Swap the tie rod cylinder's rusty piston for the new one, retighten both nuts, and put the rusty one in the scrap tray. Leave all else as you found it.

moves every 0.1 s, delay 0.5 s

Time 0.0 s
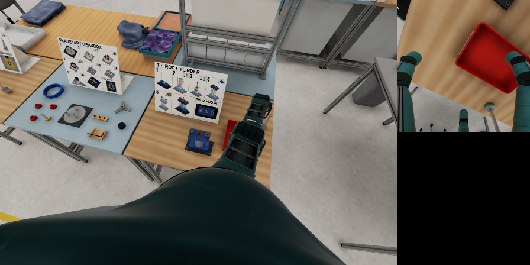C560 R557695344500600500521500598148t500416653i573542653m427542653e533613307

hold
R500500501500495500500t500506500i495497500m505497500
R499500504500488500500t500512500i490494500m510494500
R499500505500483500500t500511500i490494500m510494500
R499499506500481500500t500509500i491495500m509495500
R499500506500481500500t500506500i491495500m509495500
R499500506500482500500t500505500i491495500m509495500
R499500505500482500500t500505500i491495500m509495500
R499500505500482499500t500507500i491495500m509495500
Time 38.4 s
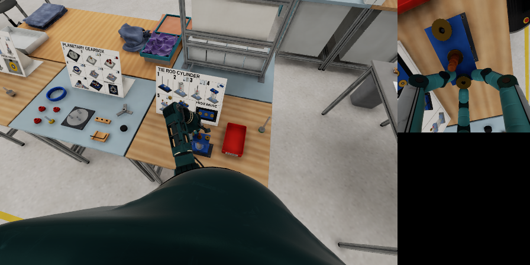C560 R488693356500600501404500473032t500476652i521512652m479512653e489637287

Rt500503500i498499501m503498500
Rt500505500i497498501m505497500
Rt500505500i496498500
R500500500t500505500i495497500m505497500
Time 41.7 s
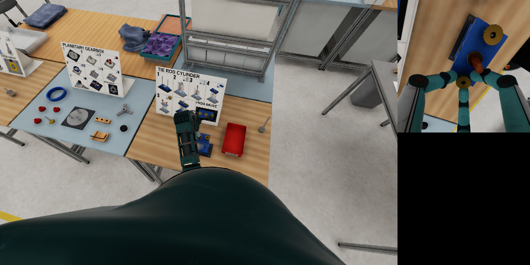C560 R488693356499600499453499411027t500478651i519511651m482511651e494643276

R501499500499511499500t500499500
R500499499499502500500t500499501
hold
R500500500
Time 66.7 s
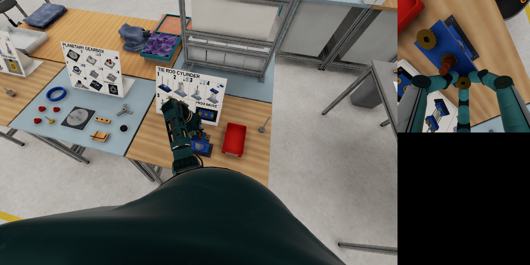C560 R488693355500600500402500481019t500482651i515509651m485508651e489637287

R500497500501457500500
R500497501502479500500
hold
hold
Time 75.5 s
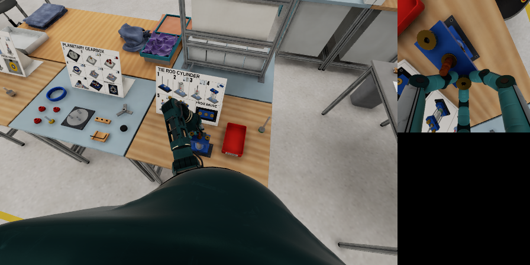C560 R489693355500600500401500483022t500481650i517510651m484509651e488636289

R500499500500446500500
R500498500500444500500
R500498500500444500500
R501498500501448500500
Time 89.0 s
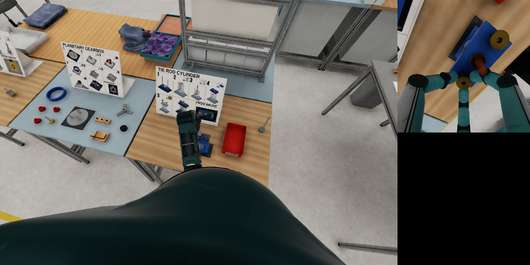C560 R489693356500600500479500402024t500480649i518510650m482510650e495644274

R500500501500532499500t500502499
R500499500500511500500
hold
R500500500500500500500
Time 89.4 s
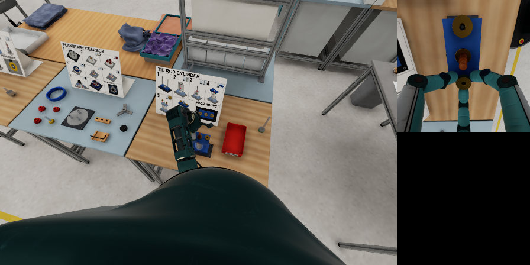C560 R489693355499600500422499438025t500480649i518510650m482510650e491641281

hold
Rt500502500
Rt500499502i496498499m504498499
Rt500512495i479488488m521488488
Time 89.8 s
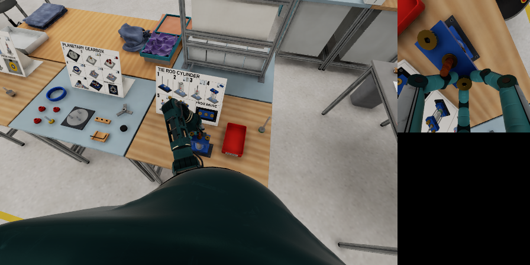C560 R489693355500600500401500483025t500480649i518511650m482510650e488636288

Rt500525485i465480473m534480473
Rt500529480i463478467m537479468
R500499499500496500500t500528481i464479468
R500499499500477500500m534480470
R500498499500456500500t500527482i465479469
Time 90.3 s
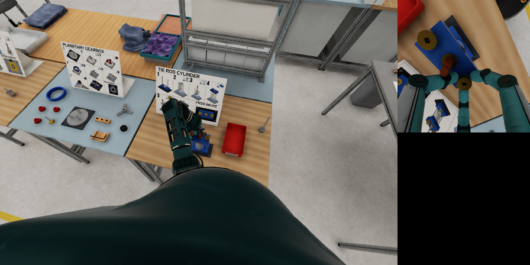C560 R489693356500600500401500483024t500480650i518510650m483510650e488636289

R500498499500446500500
R500498500500444500500
R500498499500444500500
R501497499501448501500
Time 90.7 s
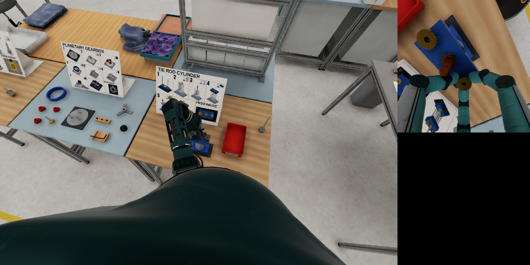C560 R489693355500600500402500481019t500482649i516509649m485509649e489636288

R501497500502468501500
R501497500502488500500
R500497500501498500500
hold
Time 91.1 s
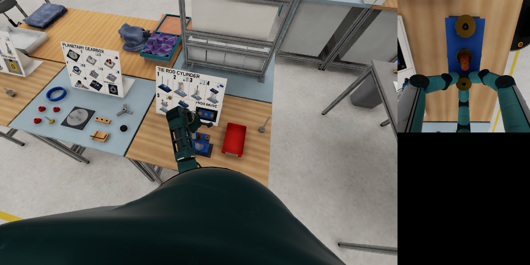C560 R488693355500600499440499420019t500482648i515509649m485509649e493642278

Rt500522487i472483479m528483479
Rt500508497i489493495m510494495
Rt500499500i500500501m500500501
Rt500499500i501500500m499500500
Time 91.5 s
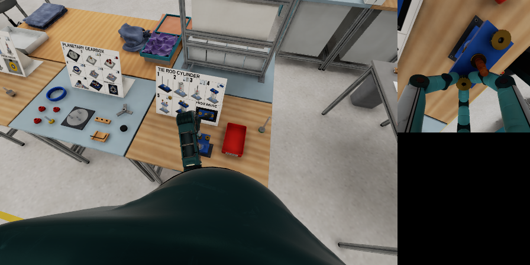C560 R489693355500600500486500401019t500482649i515509649m485509649e496644273

Rt500498499i501501499m499500499
Ri501501499m499500499
Rt500493501i506503500m494503500
Rt500489502i511506501m489507501
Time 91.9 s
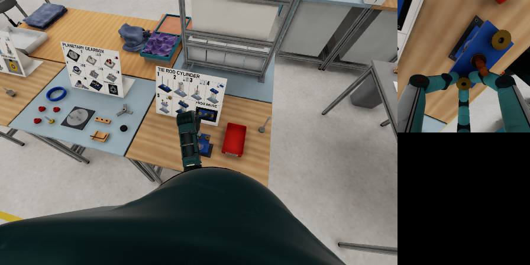C560 R488693356500600500485500401021t500481649i517510651m484509650e496644273

Rt500490503m489506502
Rt500493502i507504501
R500501500500504500500t500496502i503502501
R500501499499523500500
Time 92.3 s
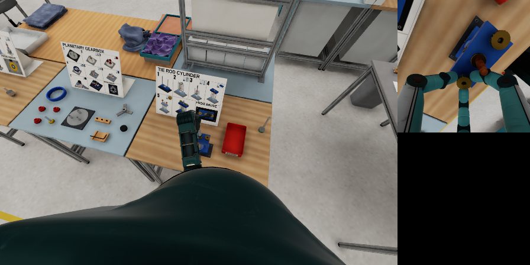C560 R488693356500600500485500401027t500478649i519511650m481511650e496644273

R500501499499543500500
R500500500500554500500t500499500
R500500501500556500500
R499500501500556500500
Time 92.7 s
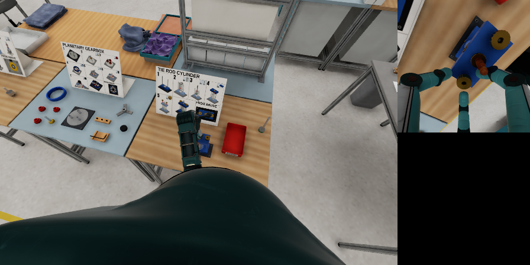C560 R488693356500600500483500401050t500468652i529517652m471517652e496644273

R500500501500552499500
R500500501500532499500
R500499500499512499500
R500499499499502500500
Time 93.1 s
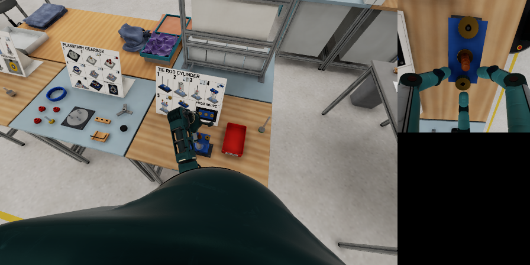C560 R489693355499600500422499438052t500466652i529517652m471517652e491641281

hold
Rt500503500i498499500m502499500
R501501500t500508500i493496500m507496500
Rt500512500i490494500m510494500
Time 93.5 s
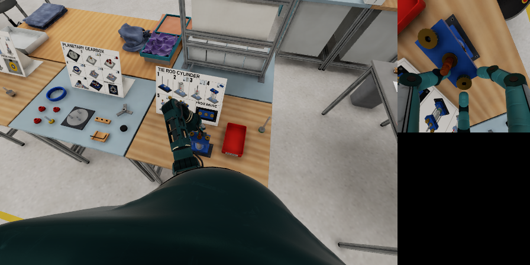C560 R489693355500600500401500483052t500466652i529517652m471517652e488636288

R500501500t500512500i490494500m510494500
Rt500511500i490494500m510494500
Rt500503499i496498499m503498499
Rt500507497i490494496m510494496
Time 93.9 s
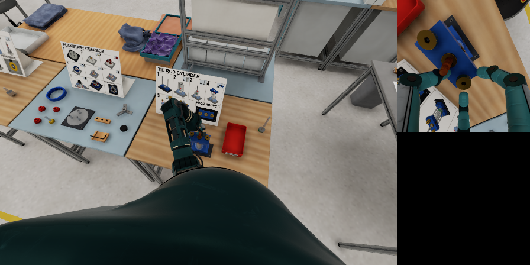C560 R489693355500600500401500483047t500469652i528516652m473516652e488636289

Rt500512494i485492492m515491492
Rt500513494i484491491m516491491
R500499500500499500500
R500498500500492500500
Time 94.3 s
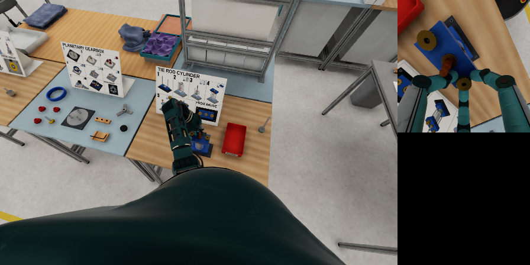C560 R489693355500600500401500483024t500480652i517510652m482510652e488636289

R500498500500484500500
R500497500500481500500
R500496500501480500500
R500496500501480500500t500513494i485491491m516491491
R500496500500480500500t500514493i483490490m517489490
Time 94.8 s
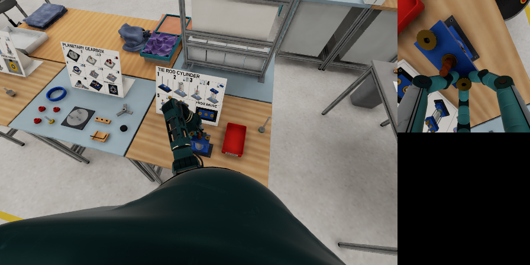C560 R489693355500600500402500481020t500482652i516509651m484509651e488636289

R500495500500481500500
R500494500501482500500
R500494500501489500500
hold
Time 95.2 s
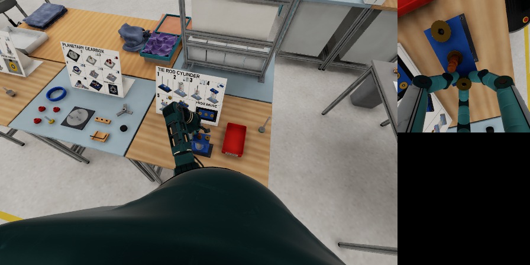C560 R489693355500600500411500454020t500482652i516509652m484509652e490639284

R500495500
hold
R500495500500497501500
R500496500500481501500
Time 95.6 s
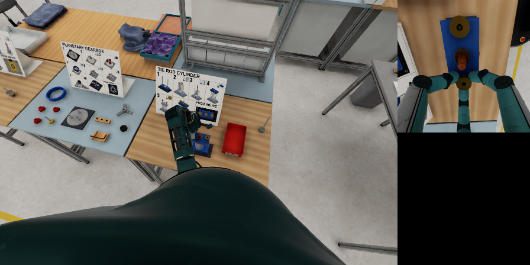C560 R489693355500600499427500432020t500482652i516509652m484509652e491641279

R500496500500465500500
R500496499501458500500
R500497499501459500500
R500497500501474500500
hold
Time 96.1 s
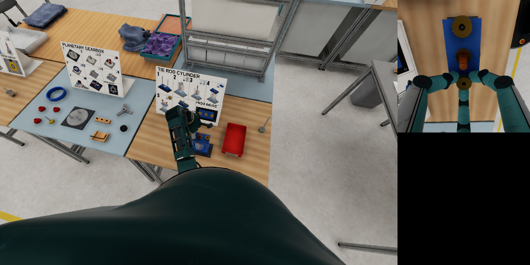C560 R489693355500600499431499427020t500482652i516509652m484509652e493642278

hold
Ri483489489m517489489
Rt500510495i487491492m513491492
Rt500503499i495497498m505497498
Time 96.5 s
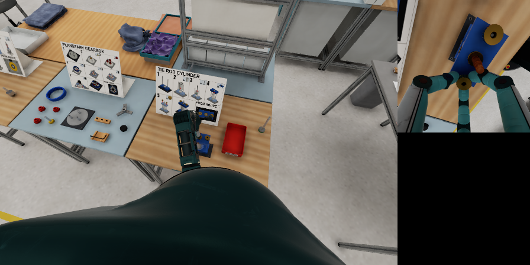C560 R488693356500600499482499402020t500482651i516509652m484509652e496644273

Rt500499500i501500500m499500500
Rt500499500i501501500
Rt500498499i501501499m499501499
Rt500497500i501501499m499501499
Rt500494500i504502499m495503499
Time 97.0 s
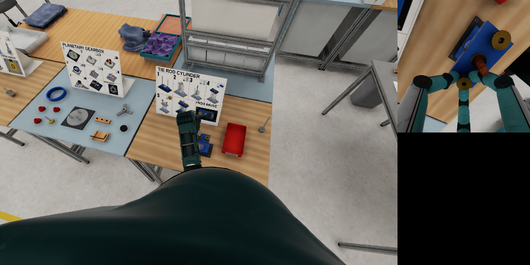C560 R488693356500600500485500401021t500482652i516509652m484509652e496644273

Rt500492501i507504500m493504500
Rt500493501i506503501
Rm496502501
R500500499500503500500
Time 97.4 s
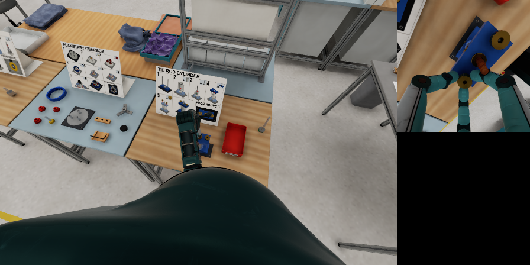C560 R488692356500600500485500401026t500480651i519511652m482511652e496644274

R500501499500517500500t500499500
R500501499499533500500
R500501500500540500500
R499501501500541500500
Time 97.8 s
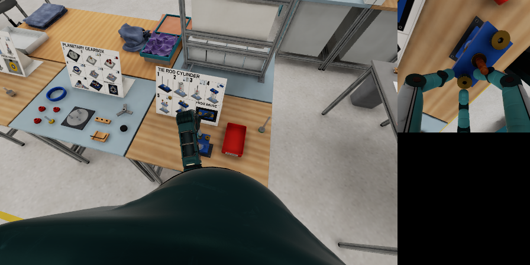C560 R488692356500600500485500401040t500472652i525514652m475514652e496644274

R500501501500542500500
R500500501500542500500
R500500500500541500500
R500500500500538500500
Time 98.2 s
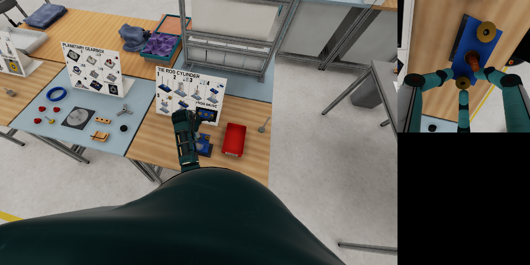C560 R489693356500600500447500415042t500471652i525515653m475515652e493643276

R500500501500524499500
R500500501499509499500
hold
hold
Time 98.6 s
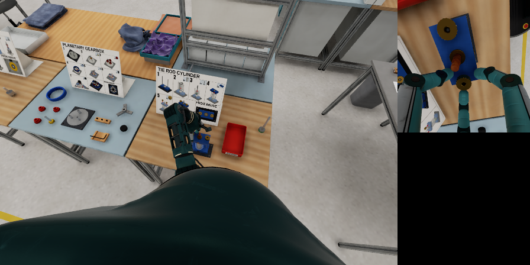C560 R489693355499600500407499462042t500471652i525515653m475515652e490638285

hold
hold
Rt500505500i495497500m505497500
Rt500511500i490494500m509495500
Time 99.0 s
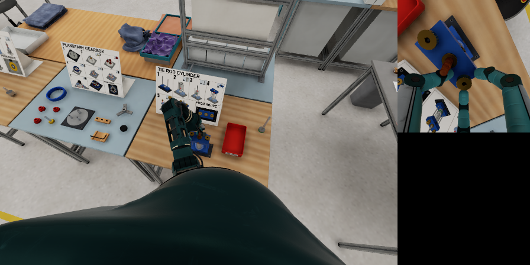C560 R489693355500600500401500483042t500471652i525515653m475515652e488636289

Rt500509500i492496500m508496500
Rt500504498i493496497m506496497
Rt500501500i499499500m501499500
Rt500502500i497498499m502499500
Rt500508498i490494496m509495497
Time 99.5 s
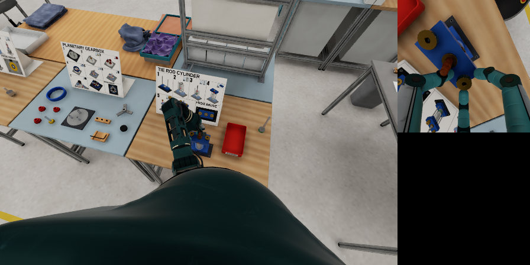C560 R489693356500600500401500483033t500476652i522512653m478513653e488636289

Rt500514494i482490490m517490491
Rt500516492i479488488m520488488
hold
R500499500500488501500t500512494i483490490m516491491
R500499500500465501500t500509496i486492493m513493494
R500498500500450500500
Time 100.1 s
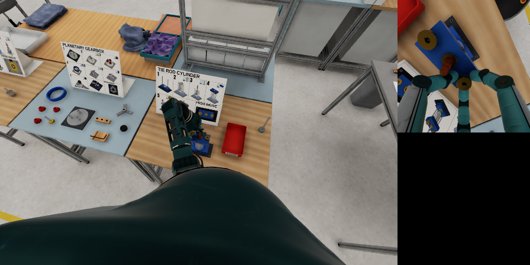C560 R489693356500600500401500483022t500481652i517510652m483510652e488636289

R500498499501445500500t500510495i485491492m513492493
R500498499501444500500t500512494i483490491m516491491
R500498500501444500500t500514493i482489489m518490489
R500497500501457500500t500515493i481489489m519489489
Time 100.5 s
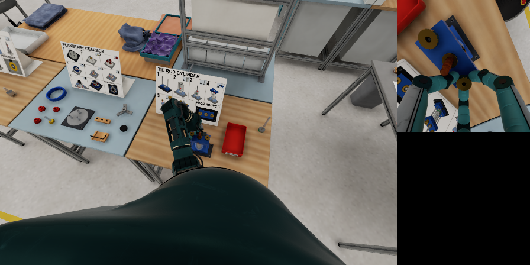C560 R489693355499600499405499469020t500482652i516509652m484509652e490638285

R500497500501479501500
Rm518489489
hold
hold
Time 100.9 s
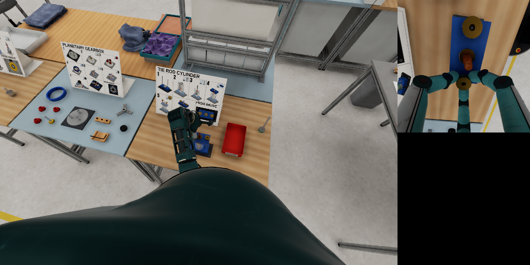C560 R488693355500600499458499409020t500482652i516509652m484509652e495643274

Rt500507497i490494495m510494495
Rt500499500i499500500m501500500
Ri501500500m499500500
Rt500499500i501501500m499501500
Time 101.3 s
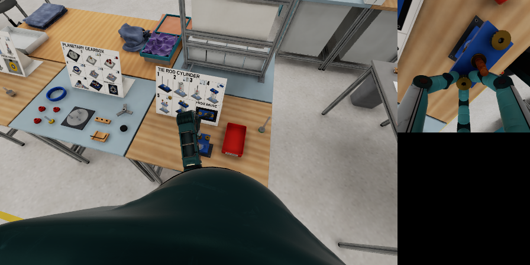C560 R488693356500600500485500401020t500482652i516509652m484509652e496644273

Rt500498499i501501499m499501499
Rt500497499i502501499m498501499
Rt500492500i508504499m493504500
Rt500492501i507504500
hold
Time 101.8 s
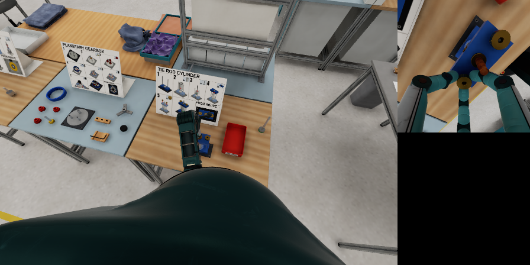C560 R488692356500600500485500401024t500480652i518511653m482510653e496644273

hold
R500501499500512500500
R500502499499534500500
R499501500499550500500
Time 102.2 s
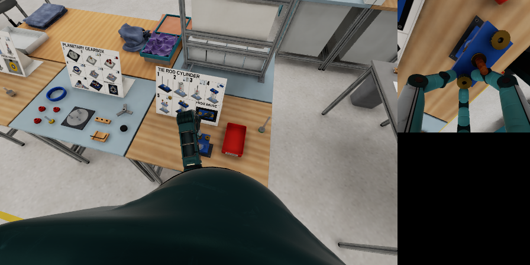C560 R488692356500600500485500401037t500474652i523514652m477513652e496644273

R499500501500556499500
R500501501500556499500
R500501501500556499500
R500500501500543499500
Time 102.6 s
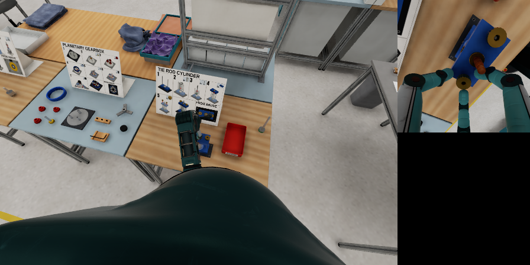C560 R488693355499600499463499407042t500471652i525515652m475514652e495643275

R501499500500521499500
hold
hold
hold
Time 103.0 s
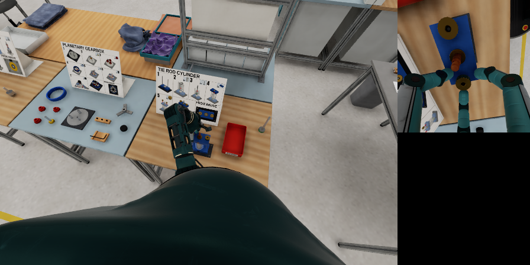C560 R489693355499600500410499455042t500471652i526515652m475514652e491640282

Rt500505500i495497500m505497500
Rt500511500i491495500m510494500
Rt500511500i490494500
Rt500503499i496498499m504498499
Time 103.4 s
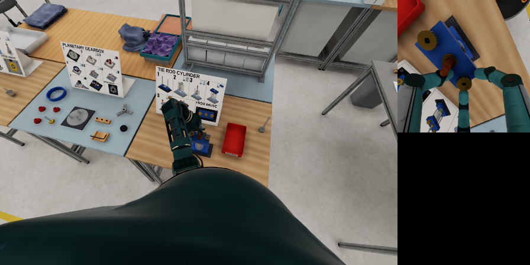C560 R489693355500600501401500483042t500471652i526515652m475514652e488636288

Rt500507497i490494495m510494495
Rt500513494i484491491m517490490
Rt500516493i481489489m520488488
hold
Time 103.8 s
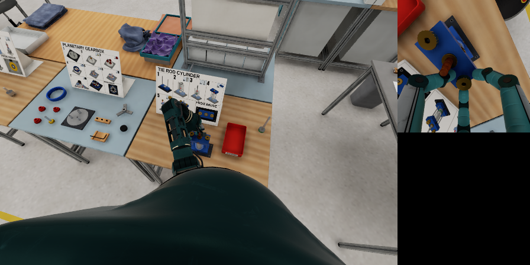C560 R489693355500600500401500483029t500478653i520512653m481511653e488636289

R500499500500488501500t500509496i488493494m513492493
R499499500500465501500
R500498500500450500500
R500498500500445500500t500510495i487492493m514492493
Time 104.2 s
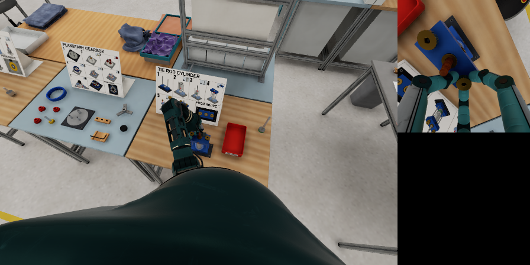C560 R489693355500600500401500483020t500482652i516509651m484509652e488636288

R500498499500444500500t500512494i485491491m516491491
R500498499501444500500t500514493i483490490m518490489
R500497500501457501500i482490490m519489489
R500497500501479501500
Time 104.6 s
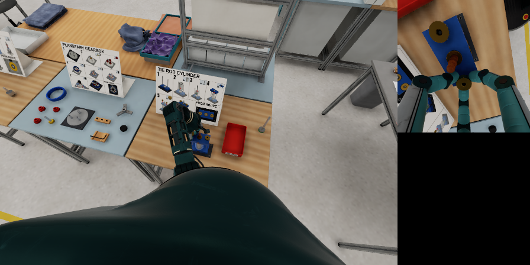C560 R488693356500600499418499443021t500482652i516509652m484509652e491640282

hold
hold
Rt500511495i486492493m514492492
Rt500504499i495497498m505497498
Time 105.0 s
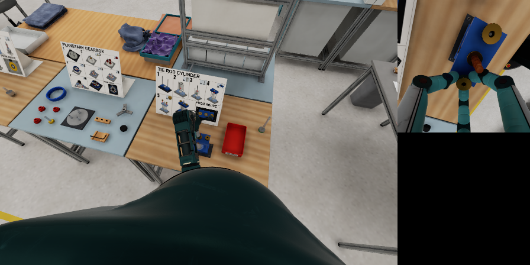C560 R488693355500600499481499402020t500482651i516509651m484509652e496644273

Rt500499500i501500500m499500500
Rt500499500m499501500
Rt500498499i501501499m499501499
Rt500498499i501501499m498501499
Rt500494500i505503500m495503500
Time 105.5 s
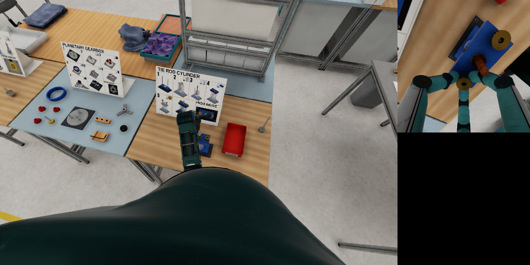C560 R489693356500600500485500401020t500482652i516509652m484509652e496644273

Rt500492501i507504501m493504501
hold
hold
R500500499500504500500t500498500
